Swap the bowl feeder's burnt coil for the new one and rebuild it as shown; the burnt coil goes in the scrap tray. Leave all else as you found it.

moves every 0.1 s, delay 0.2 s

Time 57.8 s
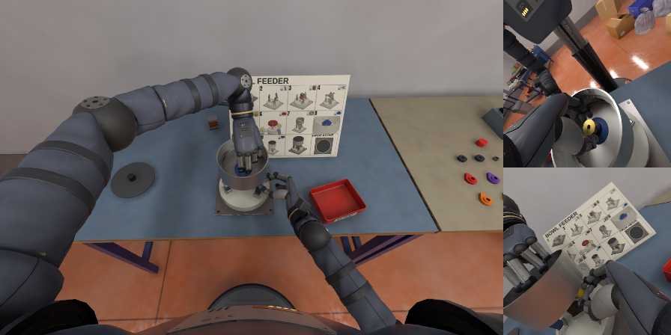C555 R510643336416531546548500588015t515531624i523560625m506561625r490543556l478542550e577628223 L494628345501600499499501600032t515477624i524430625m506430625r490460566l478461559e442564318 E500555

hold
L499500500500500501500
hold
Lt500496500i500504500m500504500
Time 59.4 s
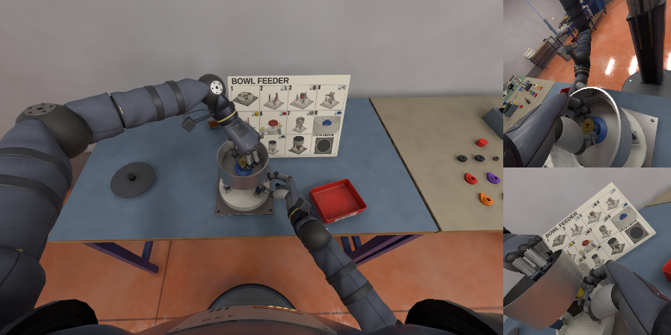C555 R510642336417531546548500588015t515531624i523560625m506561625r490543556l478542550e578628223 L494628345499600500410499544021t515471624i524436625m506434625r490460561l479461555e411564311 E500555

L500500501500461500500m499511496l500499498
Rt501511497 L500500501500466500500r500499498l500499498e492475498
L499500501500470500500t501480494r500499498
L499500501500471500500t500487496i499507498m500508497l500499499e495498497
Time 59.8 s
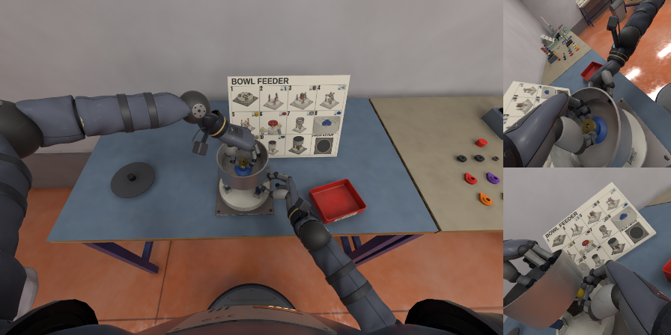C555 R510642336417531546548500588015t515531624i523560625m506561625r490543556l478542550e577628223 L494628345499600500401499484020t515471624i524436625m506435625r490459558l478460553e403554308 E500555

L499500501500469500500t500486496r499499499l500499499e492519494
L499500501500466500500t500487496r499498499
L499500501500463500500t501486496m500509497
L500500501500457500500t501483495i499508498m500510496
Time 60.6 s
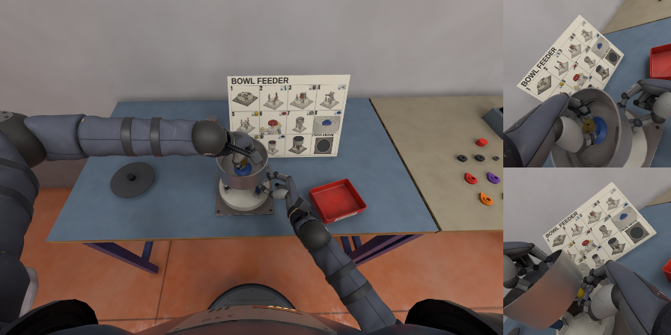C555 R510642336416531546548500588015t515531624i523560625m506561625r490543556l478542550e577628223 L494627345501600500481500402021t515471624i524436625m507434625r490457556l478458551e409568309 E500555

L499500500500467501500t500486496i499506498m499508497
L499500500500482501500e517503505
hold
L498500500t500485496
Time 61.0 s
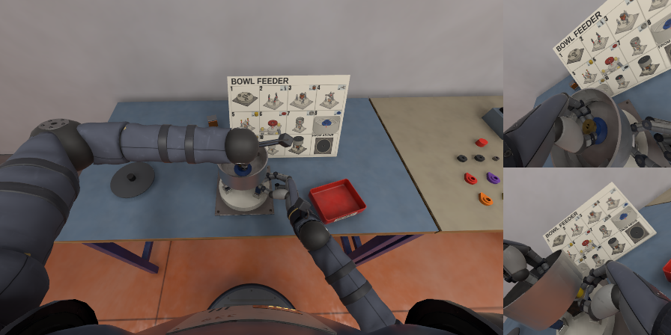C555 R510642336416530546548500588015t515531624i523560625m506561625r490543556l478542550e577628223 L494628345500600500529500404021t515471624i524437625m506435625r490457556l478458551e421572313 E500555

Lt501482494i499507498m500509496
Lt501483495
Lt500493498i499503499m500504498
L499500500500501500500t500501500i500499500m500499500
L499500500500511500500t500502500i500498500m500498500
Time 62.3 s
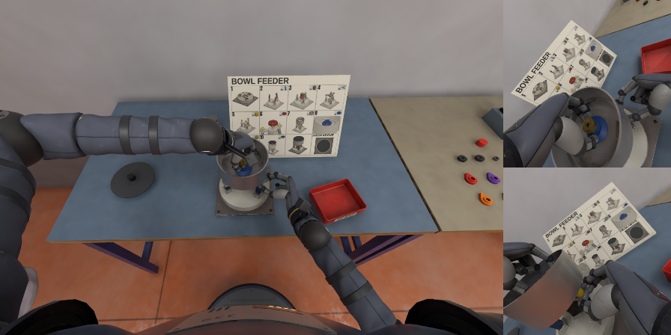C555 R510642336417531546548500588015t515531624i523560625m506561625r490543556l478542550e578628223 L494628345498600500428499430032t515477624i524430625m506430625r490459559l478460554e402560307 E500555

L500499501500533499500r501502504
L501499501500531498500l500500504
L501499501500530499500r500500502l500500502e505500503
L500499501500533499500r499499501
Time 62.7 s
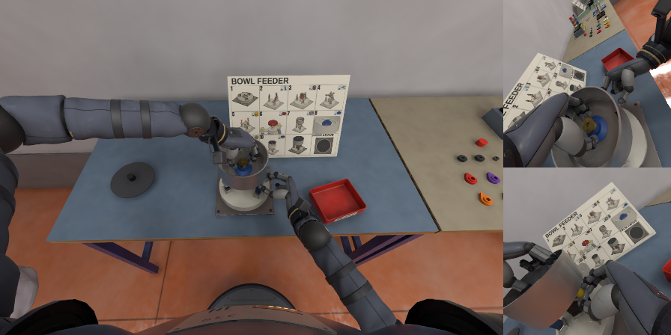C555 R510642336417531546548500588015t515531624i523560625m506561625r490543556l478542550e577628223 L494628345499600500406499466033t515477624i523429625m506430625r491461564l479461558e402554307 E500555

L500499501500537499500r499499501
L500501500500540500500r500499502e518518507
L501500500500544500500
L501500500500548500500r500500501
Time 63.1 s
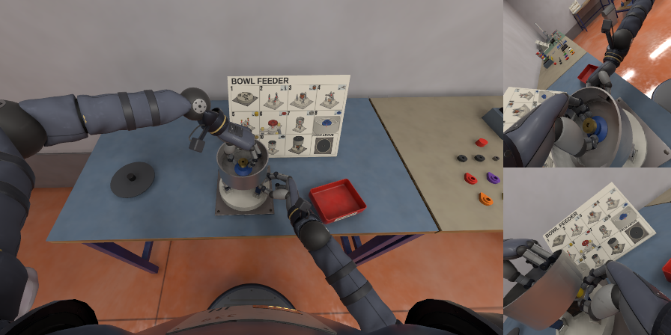C555 R510642336417531546548500588015t515531624i523560625m506561625r490543556l478542550e578628223 L494628345499600500404499527033t515477624i523429625m506430625r490460566l478461559e408560310 E500555

L501501500500549500500e545505516
L500500501500550500500
L500500501500550501500
L500501500500549501500e549495508
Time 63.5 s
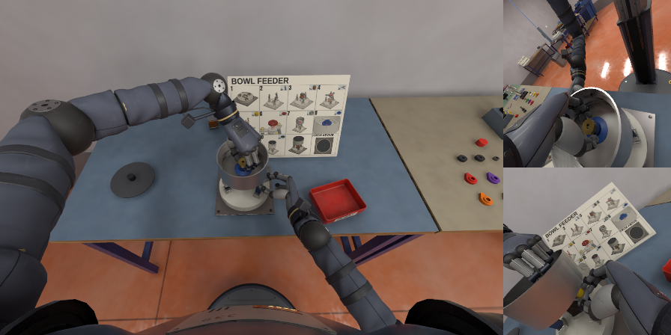C555 R510642336417531546548500588015t515531624i523560625m506561625r490543556l478542550e577628223 L494628345501600500448501585033t515477624i523429625m506430625r490460566l478461559e425564316 E500555

L500500500501542501500
L499499501501534501500
L498501501500520501500
L499501501
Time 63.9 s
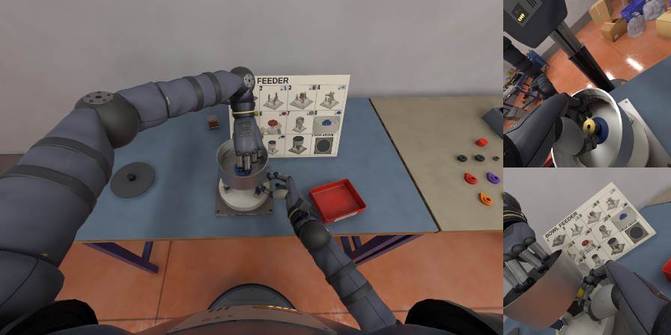C555 R510642336416531546548500588015t515531624i523560625m506561625r490543556l478542550e577628223 L494627345501600499503501600033t515477624i523429625m506430625r490460566l478461559e442562318 E500555

hold
L500500500501500501500
hold
hold
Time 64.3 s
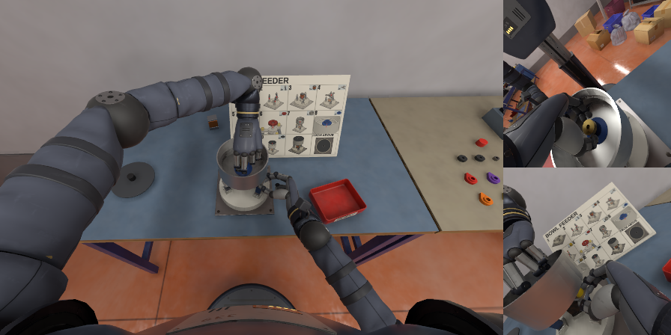C555 R510642336417531546548500588015t515531624i523560625m506561625r490543556l478542550e578628223 L494628345500600500505500600033t515477624i523429625m506430625r490460566l478461559e444562318 E500555

Lt500496500i500503500m500503500
L500500501500497500500t500488500i500510500m500511500
L500500501500489500500i500510500m500511500
L499501500500480500500t500501500i500510500m500510500
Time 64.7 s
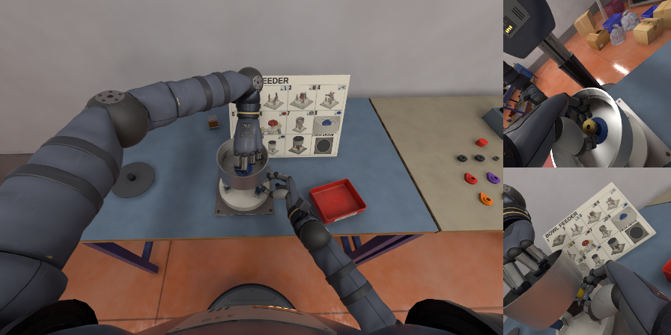C555 R510642336417531546548500588015t515531624i523560625m506561625r490543556l478542550e577628223 L494627345500600500501500600024t515473625i524434625m507434626r490460566l478461559e444562318 E500555

L499501500500466500500t501492497i499501499m499502498r500500499e470502498
L499501500500455500500t503482494i499503498m499505496r500500497l501500497
L498501501500450499500t504473491i498505497m499507495e449501491
L499500500500449499500t504477493i499508497r500500497
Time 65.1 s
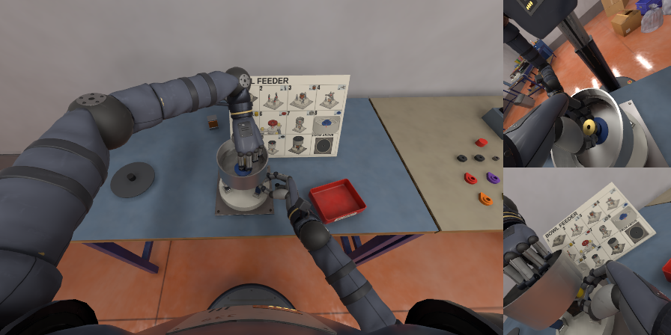C555 R510642336416531546548500588015t515531624i523560625m506561625r490543556l478542550e577628223 L494628345499600500449499586022t514472624i524435625m506435625r490460564l479461558e432563317 E500555

L499499500500449500500t504478493i499511497m500511496r500500497l501500498
L500500500500449499500l501500498e455492484
L500500499500453499500i498511497r500500497l500500498
L500499499500458499500r500500497l500500498e474479490
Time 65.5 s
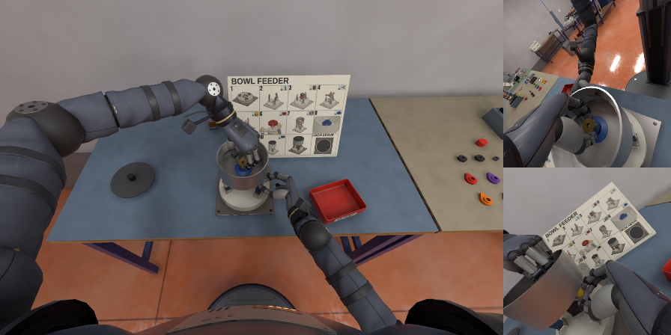C555 R510642336416531546548500588015t515531624i523560625m506561625r490543556l478542550e578628223 L494628345499600500407499536021t515471624i524435625m506435625r490460561l479460555e412562311 E500555

L500500500501463500500
L500500500501468500500r500499497l500499498e491471497
L499500500500472499500
L500500500500473499500e497488499
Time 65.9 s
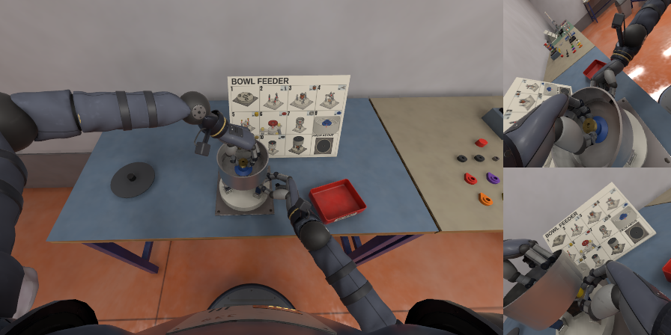C555 R510643336417531546548500588015t515531624i523560625m506561625r490543556l478542550e577628223 L494628345499600500403499475021t515471624i524435625m506436625r490460558l479460553e404552309 E500555

Re500501500 L500500499500472500500r500499499l500499499e494507497
L500500499499470500500e492529494
L500500500500467500500e495539494
L500500501500462500500r499499499l500499499
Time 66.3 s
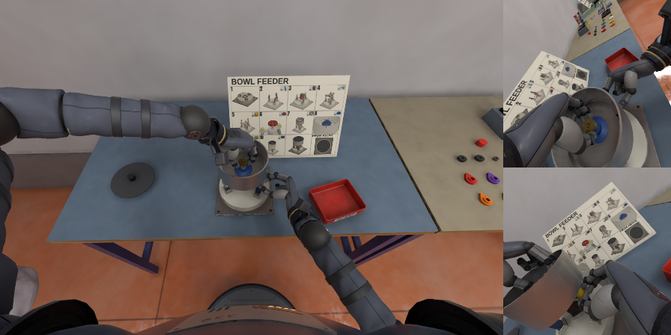C555 R510642336417531546548500588015t515531624i523560625m506561625r490543556l478542550e577628223 L494628344500600500419500442021t515471624i524435625m506435625r490459557l478459552e401554307 E500555

L500500501500455500500
L500500501500451501500
L500500501500449501500
L500500501500452501500e538516513
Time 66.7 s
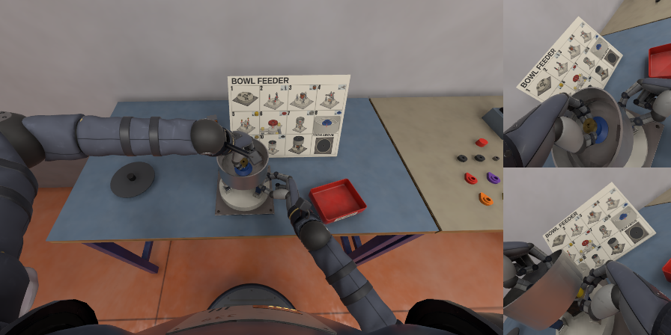C555 R510642336417531546548500588015t515531624i523560625m506561625r490543556l478542550e578628223 L494627345500600500469500405021t515471624i524435625m506436625r490458556l478458551e407566308 E500555

L500500501500459501500e535507512
L500500501500472501500
L500500501500487501500
L499500501
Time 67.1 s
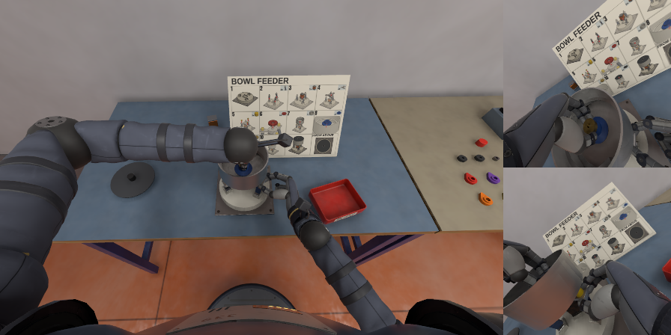C555 R510642336417531546548500588015t515531624i523560625m506561625r490543556l478542550e577628223 L494628345501600500527500404021t515471624i523435625m506436625r490458556l478458551e420571313 E500555

hold
hold
Lt501486496i499507498m500506498r500499500
L500500501500503501500t500498500i500501500m500501500r500499500e499495501
L499500501500514501500t500501500i500499500m500499500r500501500e489491499
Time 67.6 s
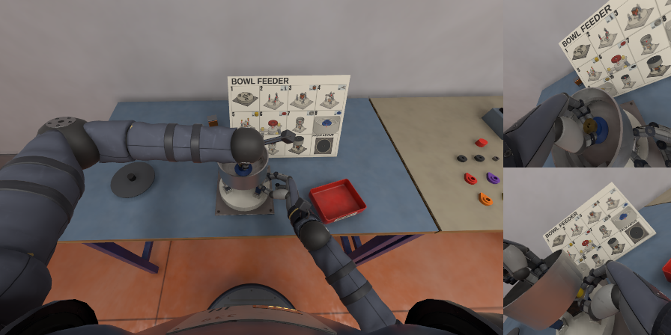C555 R510642336417531546548500588015t515531624i523560625m506561625r490543556l478542550e577628223 L494628345500600500530500405021t515471624i524435625m506436625r490458556l478458551e421571313 E500555

L499500501499527500500t500502500i500497500m500497500r500501500
L499501500499538500500t500503500i500496500m500496500
L499500500500546500500t500503500i500496500m500496500e465484488
L499500500500549500500i500498500m500497500
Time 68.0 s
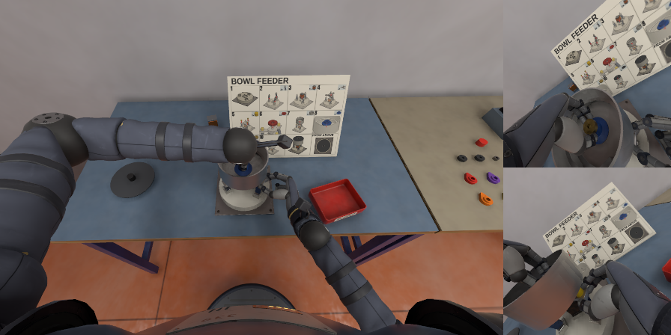C555 R510642336416531546548500588015t515531624i523560625m506561625r490543556l478542550e577628223 L494627345500600500502500400026t515474624i524433625m506434625r490459556l478458551e412567311 E500555

L500500499499548500500i500499500m500497500r500501504l500501501
L500500500499543499500r500501503l501503503e485474495
L499500501500537499500r500501507l501502506
L499500501500533499500l501501504
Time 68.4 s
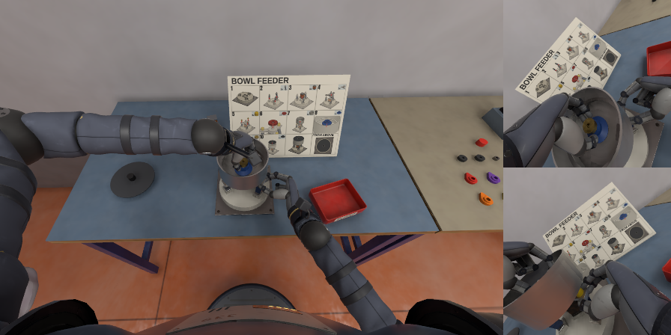C555 R510642336417531546548500588015t515531624i523560625m506561625r490543556l478542550e578628223 L494628344499600500431499428032t515477624i524430625m506430625r490459559l478459552e402558307 E500555

L500500500499531500500r500500503l500500502
L500499501500529500500r500500502l500500502
L500500501500529499500r500500502e502517500
L500500501500532500500e503537498
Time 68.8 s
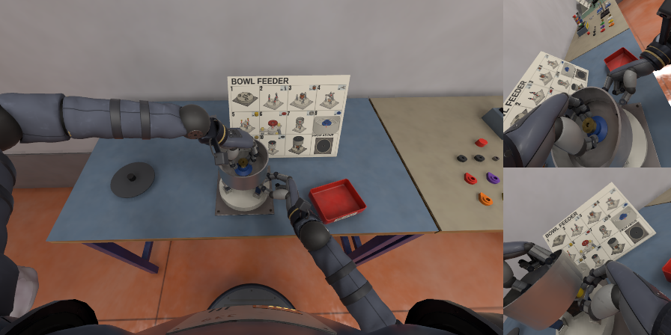C555 R510642336417531546548500588015t515531624i523560625m506561625r490543556l478542550e577628223 L494628345499600500406499467032t515477624i524430625m506429625r490460563l478460556e403552308 E500555

L499500500500537500500r500500502l500500502e511538501
L499501500499542500500
L501500501500546500500
L502500500500546500500
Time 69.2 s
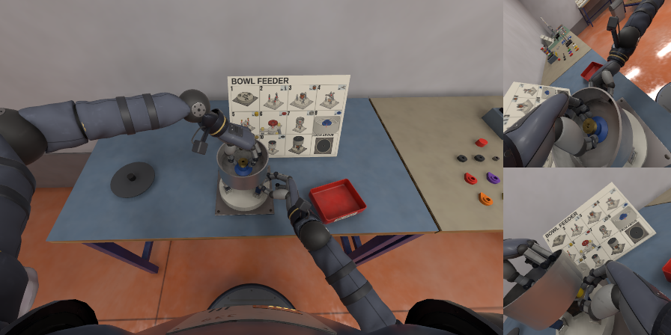C555 R510642336417531546548500588015t515531624i523560625m506561625r490543556l478542550e578628223 L494627345500600500402500521032t515477624i524430625m506429625r490460566l478460559e408566309 E500555

L501500500500541500500l501501501
L500500500500531500500
L499500501500516501500
L499500501500505501500
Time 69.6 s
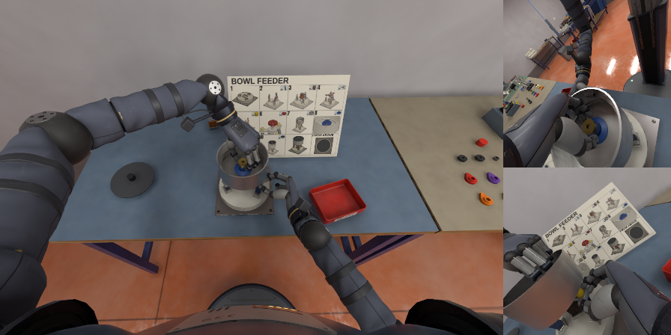C555 R510642336417531546548500588015t515531624i523560625m506561625r490543556l478542550e577628222 L494627345501600500427501569032t515477624i524430625m506429625r490460566l479461560e422568314 E500555

hold
L500501500
hold
hold
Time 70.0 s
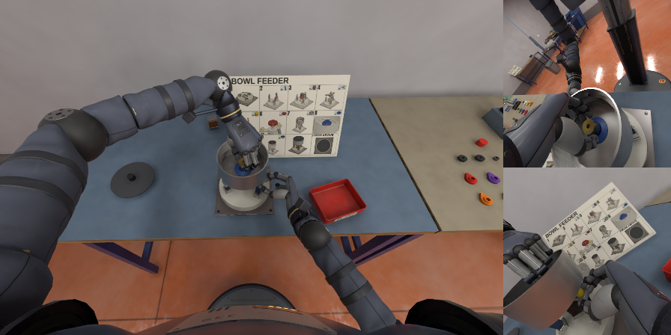C555 R510642336417531546548500588015t515531624i523560625m506561625r490543556l478542550e577628223 L494627345500600500434500575032t515477624i524430625m506429625r490460566l479461560e423568314 E500555

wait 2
L500501501t500494500i500506500m500506500
L500501501500498500500t500491500i500509500m500509500e498496500
Rt502511497i499495498 L500500500500490500500t500494499i500502499m500502499r500500499l500500499
L499499500500480500500t501490497i499503499m500504498r500500497l500500498
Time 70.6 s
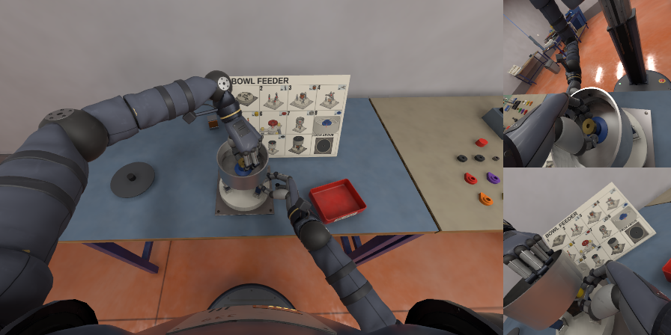C555 R510642336417531546548500588015t515531624i523560625m506561625r490543556l478542550e577628223 L494628345500600500433500574024t515473625i524434626m506433626r490460566l479461560e423568314 E500555

L499500500500468500500t502483495i499506498m500507497l501500497
L499500500501459500500i499508498r500500497e464496487
L500499500501455500500i499509498m500508498r500500497l501499497
L500500500500456499500r500500497
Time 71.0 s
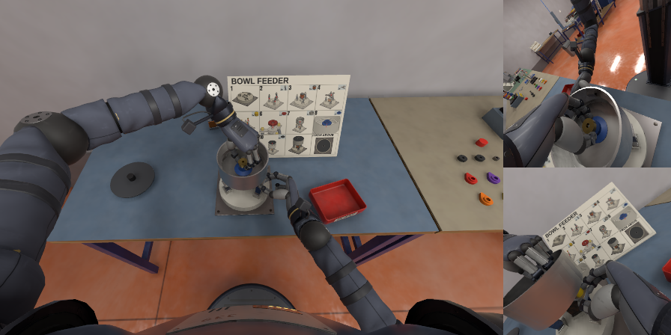C555 R510642336417531546548500588015t515531624i524560625m506561625r490543556l478542550e578628223 L494628345499600500407499538022t515471624i524434625m506434625r490460563l479461557e412567310 E500555

L500500500500459499500r500500497l500500498
L499500500500463500500r500500497l500500498
L500500500500465500500l500500498
L500500500500466500500r500499497l500499498
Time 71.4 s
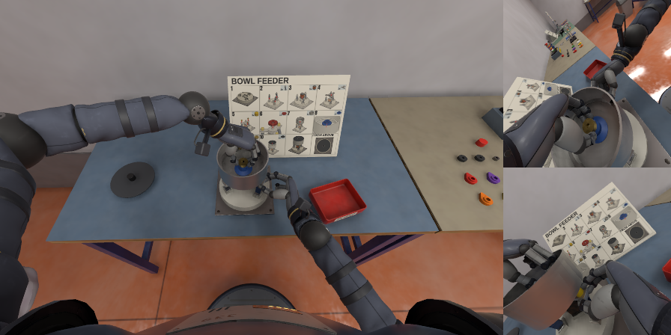C555 R510642336417531546548500588015t515531624i524560625m506561625r490543556l478542550e578628223 L494628345499600500404499471021t515471624i524434625m506434625r490460559l479461554e402562306 E500555

L500500500500466500500t503484495l500499498
L500500500500463500500t503485496
L500500500500459500500r500499499l500499499
L500500501500459500500i498509497l500499499
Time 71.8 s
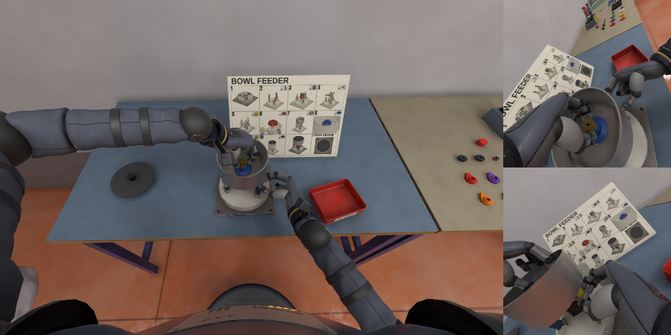C555 R510642336417531546548500588015t515531624i524560625m506561625r490543556l478542550e577628223 L494628345500600500432499426021t515471624i524434625m506434625r490459557l478459552e401563305 E500555

L500500501500461500500r500498499
L500500501500464500500t503484495
L500500501500468501500
L500500501500473501500
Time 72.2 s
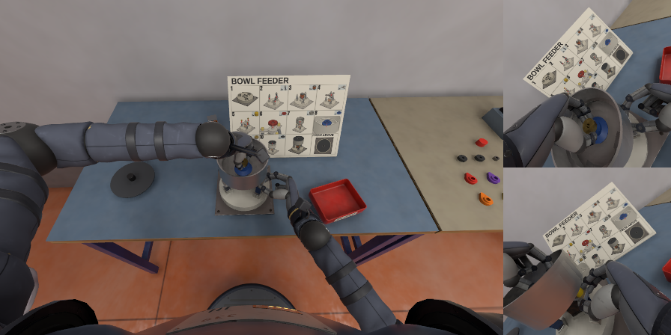C555 R510642336417531546548500588015t515531624i524560625m506561625r490543556l478542550e577628223 L494627345501600500476500403021t515471624i524434625m506435625r490458556l478459551e408570308 E500555

L500500500500477501500e520505507
L500500500500480501500
L500500500500482500500t502486496i499507498m500504498
L500500500500485500500t501489497i499506499m500503499
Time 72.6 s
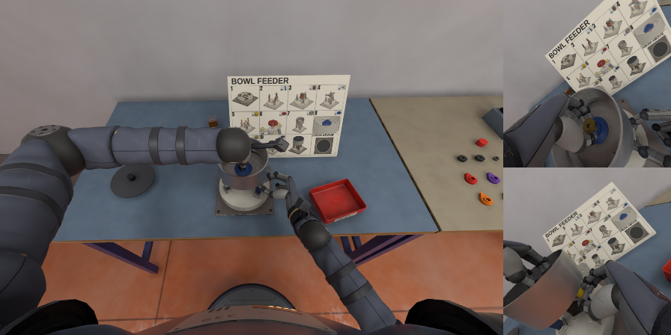C555 R510642336417531546548500588015t515531624i524560625m506561625r490543556l478542550e577628223 L494628345500600500516500401021t516471624i524434625m506435625r490457556l478459551e416574310 E500555

L499500501500489501500
L500499501500493501500r499499500
L500497500
L500496500t501487496i498507498m500504498
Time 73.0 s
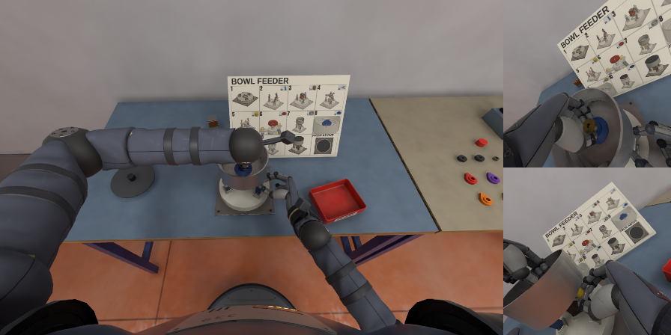C555 R510642336417531546548500588015t515531624i524560625m506561625r490543556l478542550e577628223 L494627345500600500530500405022t516472624i524434625m506435625r490457556l478459551e421576311 E500555

Lt501489497
Li499507498
hold
hold
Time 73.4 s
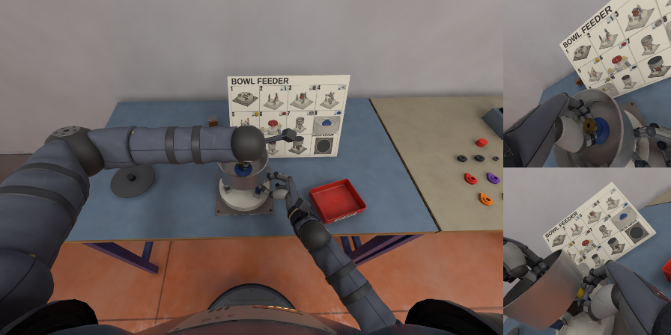C555 R510642336417531546548500588015t515531624i524560625m506561625r490543556l478542550e577628223 L494626345500600500530500405022t516471624i523434625m506435625r490457556l478459551e421576312 E500555

hold
hold
L499499500
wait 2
L500499500
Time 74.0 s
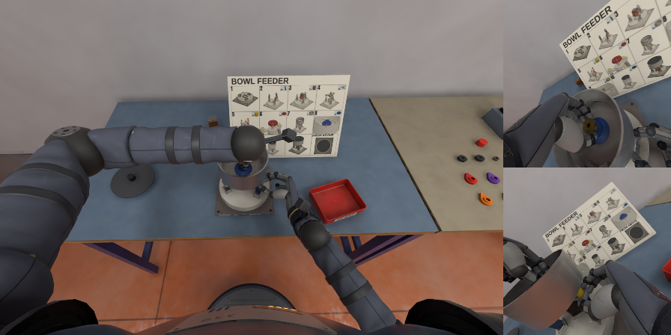C555 R510642336417531546548500588015t515531624i524560625m506561625r490543556l478542550e577628223 L494626345500600500530500405022t516471624i524434625m506435625r490457556l478459551e421576311 E500555

L500492500
L499483500
L494472498500501500500e492484503
L487466494500503500500e485479501
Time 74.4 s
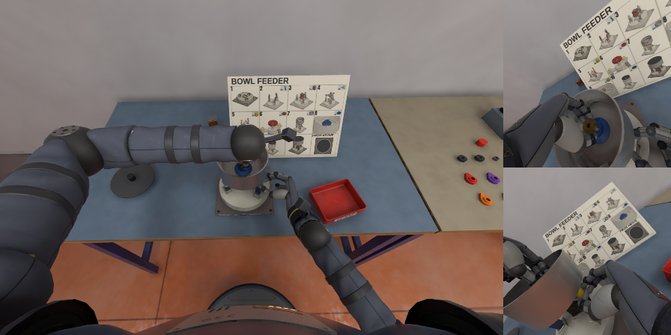C555 R510642336417531546548500588015t515531624i524560625m506561625r490543556l478542550e577628223 L494624345500600500530500405022t516471624i524434625m506435625r490457556l478459551e421574312 E500555

L473476486500507500500t501488497
L460491480499511500500t501486497i498508498
L453501477499512500500t501485495i498509497m500505498
L453505476500513500500t501484495m500506498
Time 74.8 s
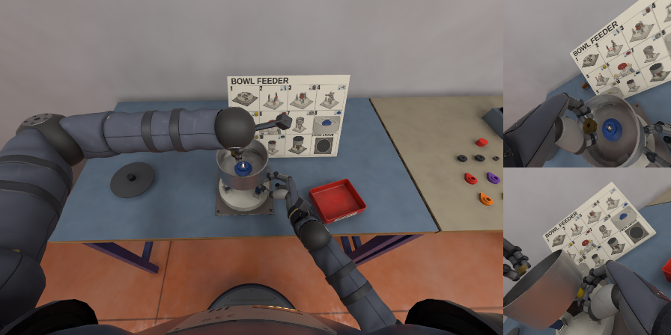C555 R510642336416531546548500588015t515531624i524560625m506561625r490543556l478542550e577628223 L483613339500600500520500402022t516471624i524434625m506435625r490457556l478459551e407568308 E500555

L457513477500513500500e445496458
L461523479499513500500e452497455
L466532482499513500500e460500455
L470539485500513500500e468502457
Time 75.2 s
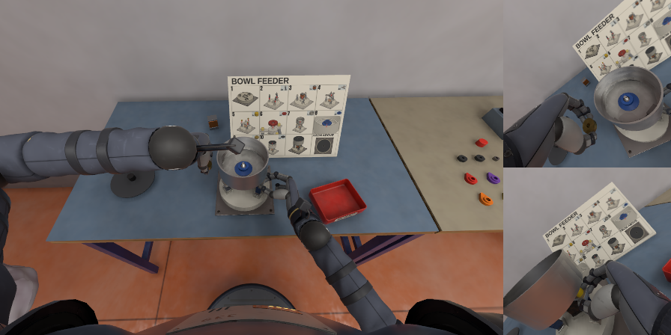C555 R510642336417531546548500588015t515531624i524560625m506561625r490543556l478542550e578628223 L466617330500600501503501400021t515471624i524434625m506435625r490457556l478459551e384567290 E500555

L471541486500513500500
L472541486500512500500
L472542485500512499500
Rt500511497 L472542485500512499500
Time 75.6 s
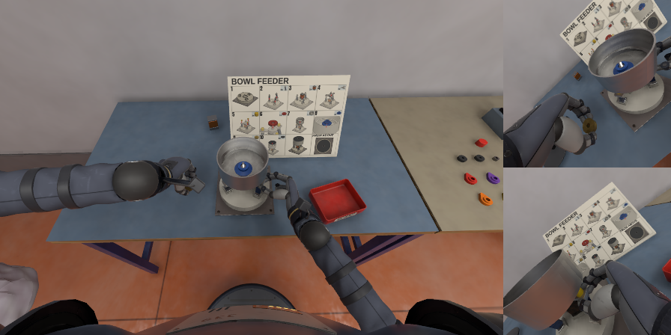C555 R510643336417531546548500588015t515531624i524560625m506561625r490543556l478542550e577628223 L453634323499600500483500401021t515471624i524434625m506435625r490457556l478459551e372568273 E500555

L472541486500512500500
L474540487500512500500
L482537491500508500500
L491532495500504500500
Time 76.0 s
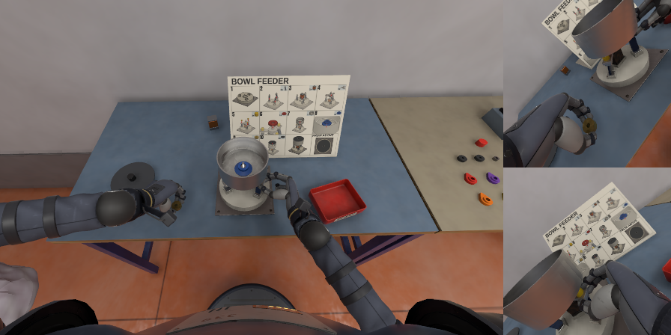C555 R510643336417531546548500588015t515531624i524560625m506561625r490543556l478542550e578628223 L441652317500600500466500406021t515471624i524434625m506435625r490457556l478459551e367567261 E500555

L497523499
L499514500
L500506500
hold
